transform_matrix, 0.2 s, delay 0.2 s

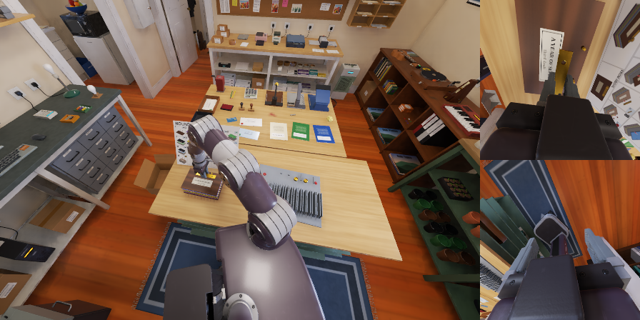R 253 -417 307, 1 -1 -100, -56 -83 0, 94. L -165 590 124, 1 0 -100, 41 91 0, 21. Base. Head 80 53. Camera -50 74 921, 10 59 -80, 99 -17 0
right matrix: 0.829 -0.559 0.010 0.253 -0.559 -0.829 -0.007 -0.417 0.013 0.000 -1.000 0.307; gripper: 0.094
left matrix: -0.914 0.406 0.011 -0.165 0.406 0.914 -0.001 0.590 -0.010 0.004 -1.000 0.124; gripper: 0.021
base: 0.000 0.000 0.000
head: 1.397 0.932

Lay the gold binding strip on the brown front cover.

right matrix: 0.829 -0.559 0.008 0.253 -0.558 -0.829 -0.009 -0.417 0.012 0.002 -1.000 0.307
left matrix: -0.919 0.393 0.004 -0.178 0.393 0.919 0.002 0.589 -0.003 0.003 -1.000 0.117; gripper: 0.000
